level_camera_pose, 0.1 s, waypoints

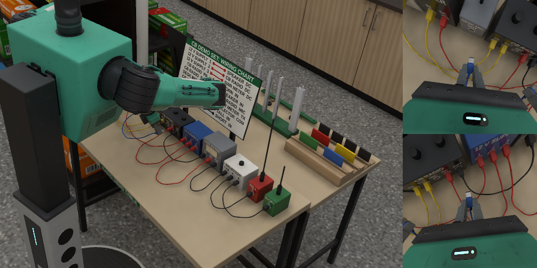R -104 1244 1646, 31 94 15, 45 -1 -89, 14. L -217 1243 1784, 21 94 27, 80 0 -60, 14. Base. Camera 1335, 4 60 80, 100 -7 0
R474811662531594515545499411014 L446811696521594527580500440014 B500500500

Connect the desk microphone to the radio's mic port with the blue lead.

R472819681527594521561500421000 L449818708526594523567500426000
